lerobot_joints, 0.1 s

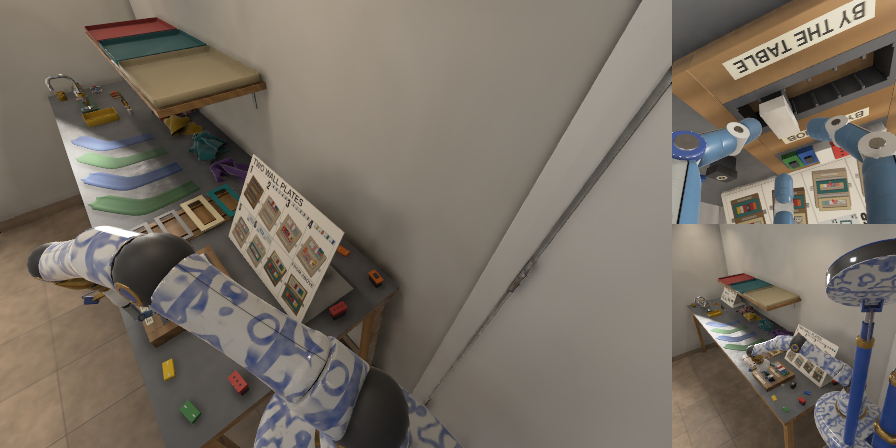R joints -26 57 6 61 -27 77 92, 590 185 79, 0 -42 -91, 61 -72 33, 53, tips 0 -30 147, 26 15 147, -37 21 147. Torso joints 475. Base. Head -39 45. Camera 4 100 743, 55 -44 -70, -63 -78 0
{"j1.pos": -25.5, "j2.pos": 57.3, "j3.pos": 6.2, "j4.pos": 60.9, "j5.pos": -27.2, "j6.pos": 76.7, "j7.pos": 92.0, "grip.pos": 37, "thumb_x.pos": 0.0, "thumb_y.pos": -30.2, "thumb_z.pos": 146.7, "index_x.pos": 26.4, "index_y.pos": 15.1, "index_z.pos": 146.8, "middle_x.pos": -37.3, "middle_y.pos": 21.4, "middle_z.pos": 146.7, "t1.pos": 475.4, "forward.pos": 0.0, "left.pos": 0.0, "turn_left.pos": 0.0, "pan.pos": -38.8, "tilt.pos": 44.8}

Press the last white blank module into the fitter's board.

{"j1.pos": -23.5, "j2.pos": 56.1, "j3.pos": 6.7, "j4.pos": 61.3, "j5.pos": -23.1, "j6.pos": 75.4, "j7.pos": 96.6, "grip.pos": 38, "thumb_x.pos": 0.0, "thumb_y.pos": -29.5, "thumb_z.pos": 146.3, "index_x.pos": 26.5, "index_y.pos": 15.1, "index_z.pos": 146.8, "middle_x.pos": -37.7, "middle_y.pos": 21.5, "middle_z.pos": 146.6, "t1.pos": 475.4, "forward.pos": 0.0, "left.pos": 0.1, "turn_left.pos": 0.0, "pan.pos": -38.8, "tilt.pos": 44.8}
